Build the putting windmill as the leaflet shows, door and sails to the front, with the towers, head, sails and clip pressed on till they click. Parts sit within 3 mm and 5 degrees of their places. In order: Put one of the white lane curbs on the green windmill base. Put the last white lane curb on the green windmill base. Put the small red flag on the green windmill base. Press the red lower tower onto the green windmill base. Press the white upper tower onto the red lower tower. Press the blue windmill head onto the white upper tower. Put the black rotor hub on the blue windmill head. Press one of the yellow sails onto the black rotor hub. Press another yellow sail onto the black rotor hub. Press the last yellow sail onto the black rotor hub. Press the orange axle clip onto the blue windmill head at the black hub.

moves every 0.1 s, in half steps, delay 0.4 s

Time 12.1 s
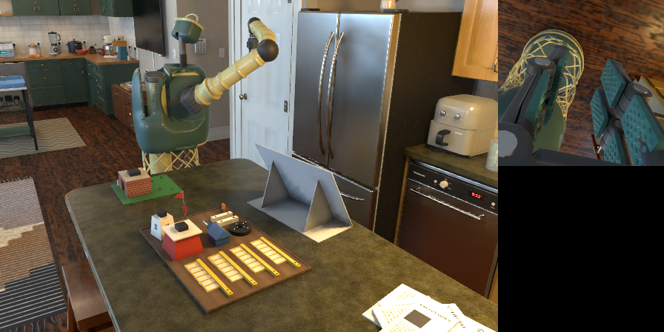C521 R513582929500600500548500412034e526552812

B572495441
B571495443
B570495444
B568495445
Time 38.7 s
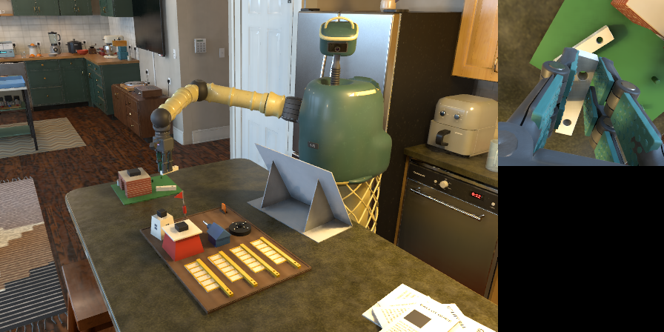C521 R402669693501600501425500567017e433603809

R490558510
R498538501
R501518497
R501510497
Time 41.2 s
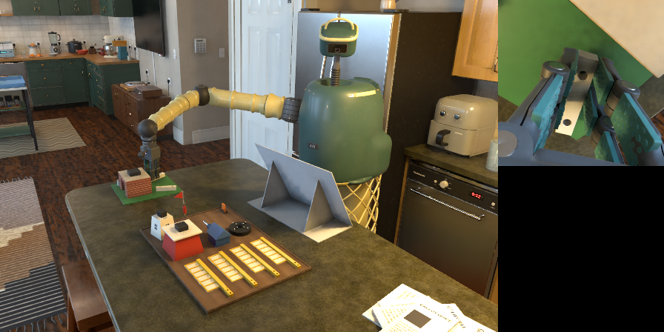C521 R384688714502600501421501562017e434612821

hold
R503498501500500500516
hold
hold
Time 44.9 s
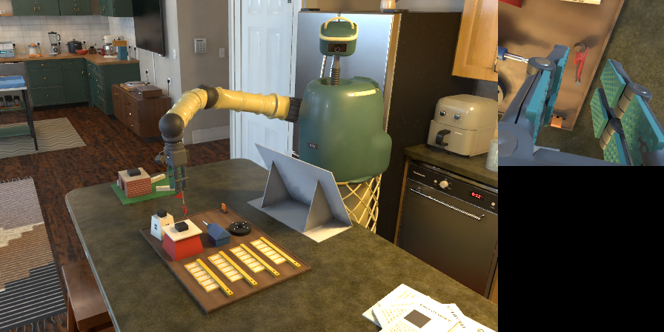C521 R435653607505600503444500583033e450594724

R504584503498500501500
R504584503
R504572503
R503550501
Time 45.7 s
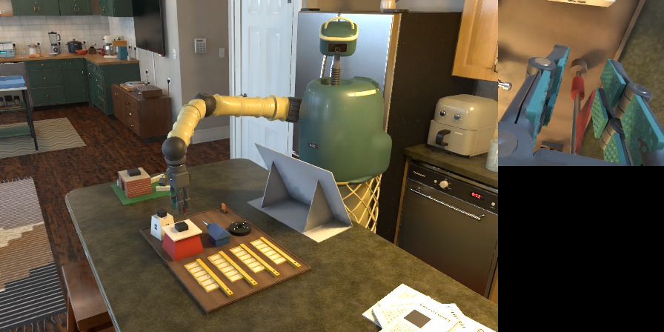C521 R435677607504600503444500583033e448604725

hold
R502498499500498500466
hold
R500498500500500500500
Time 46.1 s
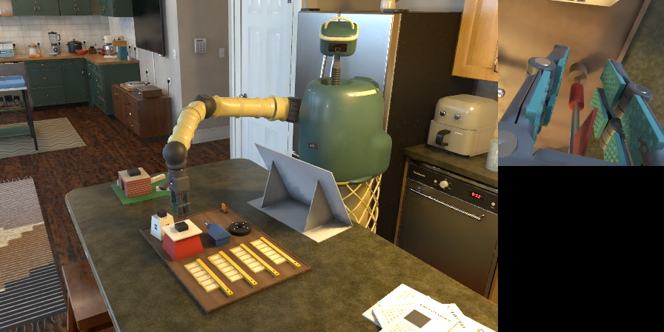C521 R435679608504600503444500583033e447606725

R500500500
R500498500
R499488498
R499474498
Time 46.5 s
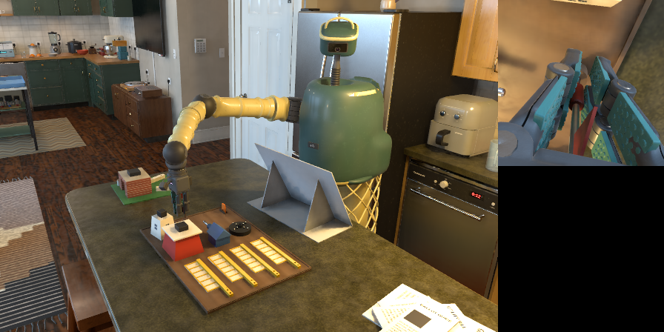C521 R435679608504600503444500583012e447606725

R499466498
R500462500
R500462500
R500464500
R501478497
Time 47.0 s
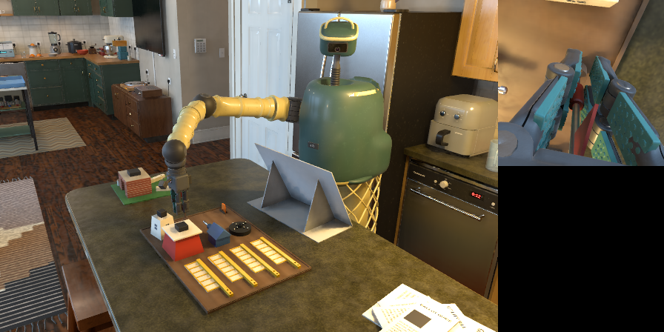C521 R435677607504600503444500583012e447605725

hold
R502500499
hold
R501494502
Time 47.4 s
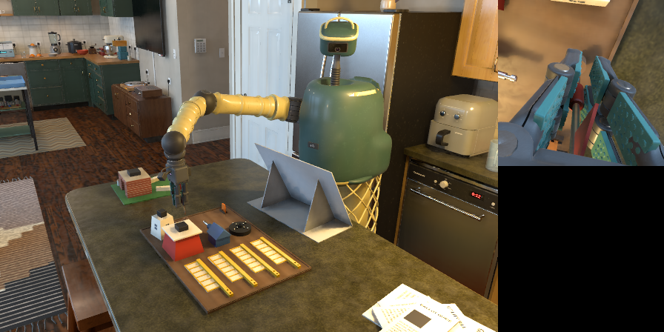C521 R435668607504600502444500583012e448601725

R499476503
R491452505
R465430515500506500500
R438420528501514502500
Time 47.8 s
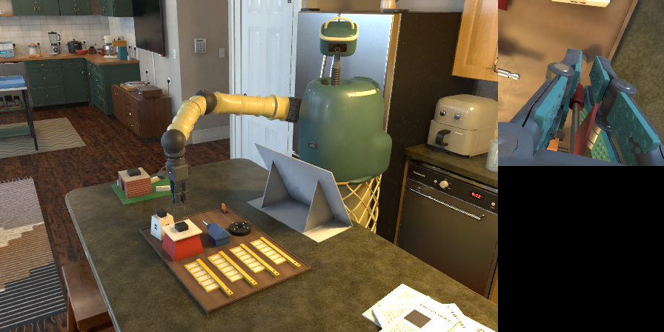C521 R435668607504600503444500583012e448601725

R412428544501526502500
R399446556501538502500
R387456565501544502500
R384460567502548503500
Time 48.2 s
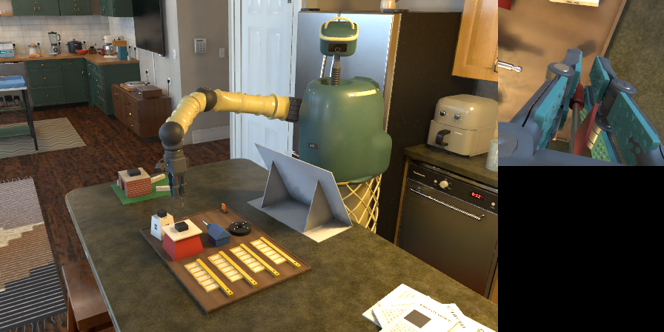C521 R432659609504600502445500584012e448597726

R388466569502550503500
R393470571502550503500
R395474579502548503500
R395478586503548505500
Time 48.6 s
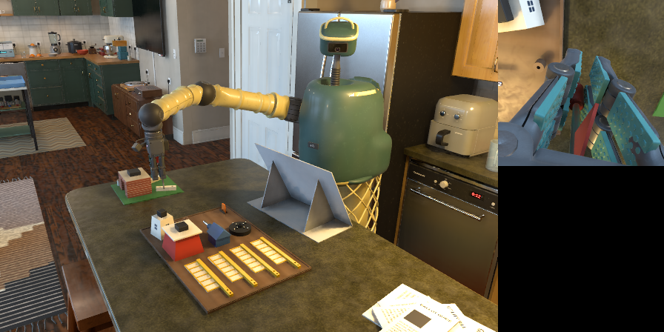C521 R411646620504600502468499595012e446592733

R398484593502550503500
R409492596502550503500
R418506603502548503500
R424516606500548504500
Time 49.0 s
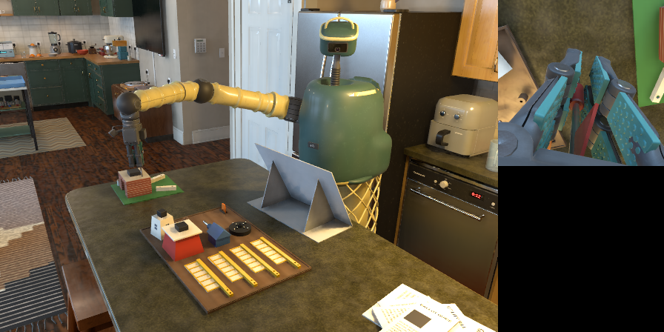C521 R387640636503600502504498600012e443591740

R436530611500548504500
R448540616499548503500
R454542619499548503500
R453540622499548503500
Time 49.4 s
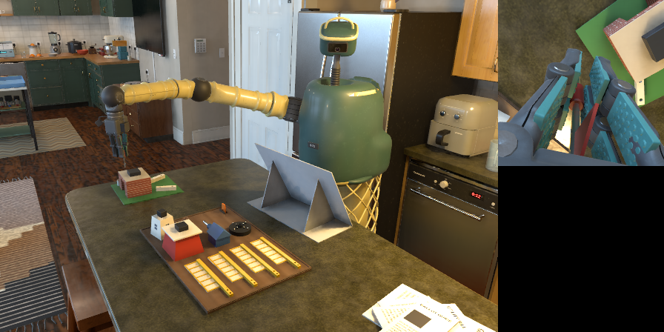C521 R367638657502600502540497591012e440591750

R457550616501542502500
R463562605500534500500
R477576574500522500500
R490578540501510502500
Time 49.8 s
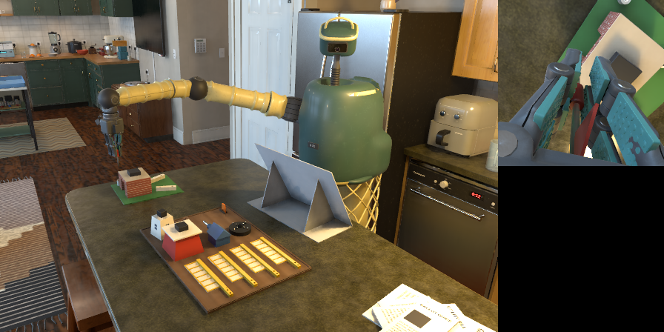C521 R354646681500600501570499571012e434593770

R499562514501502502500
R504540503
R504518500
R503508501
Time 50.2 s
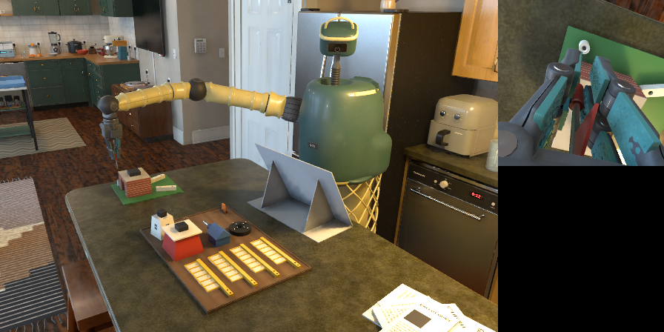C521 R346660703500600501586500551012e432599787

R501504502
hold
hold
hold
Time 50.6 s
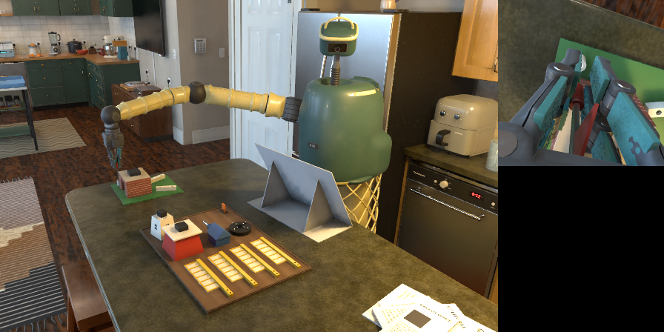C521 R346670705499600502587500550012e431603789

hold
hold
R500506500500502500500
R501510502
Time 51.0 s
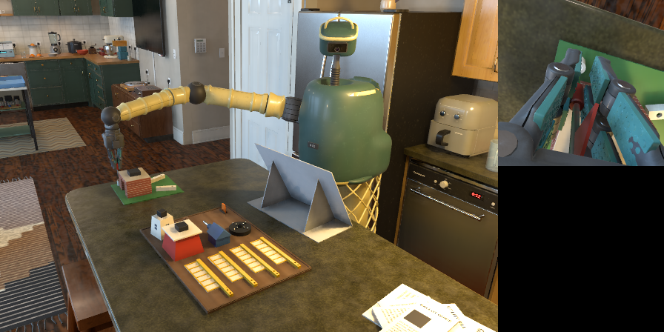C521 R345671706499600502587500550012e431603789

R501510502
R500504500
R500500500
R502498499
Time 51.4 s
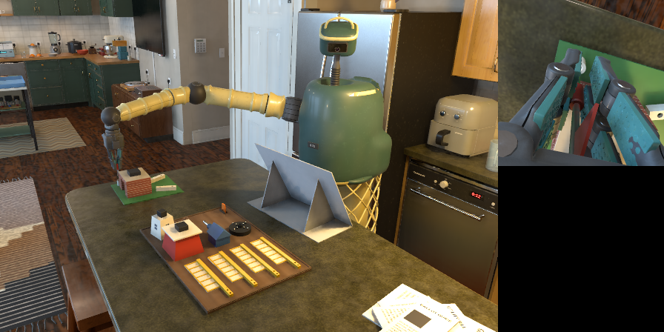C521 R345672706499600502587500549012e431603789

hold
hold
R502502499
R502506499
R503512501
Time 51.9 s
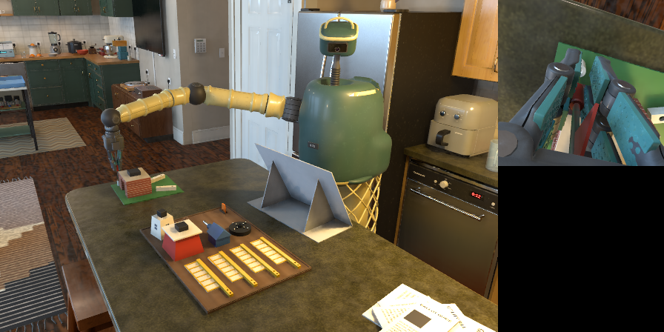C521 R345673706499600502587500549012e431604789

R503514501
R503518501
R502518499
R502516499
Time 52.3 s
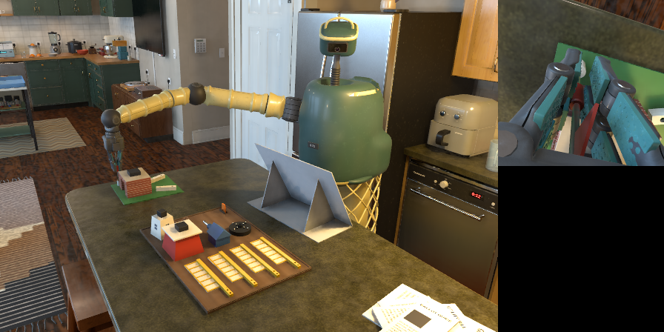C521 R345674706499600502587500549012e431604789

R502514499
R502510499
R501506502
hold
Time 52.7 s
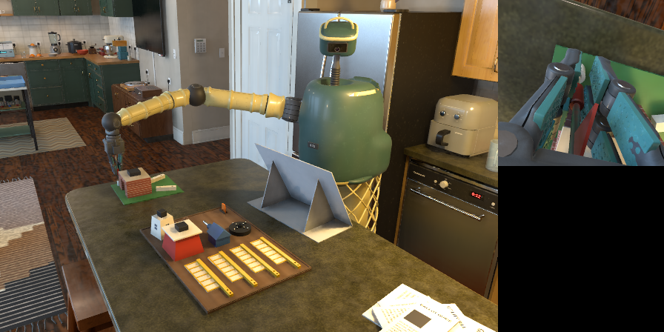C521 R345678706499600502587500549012e431606790

hold
R502500499
hold
R502500499503498501540
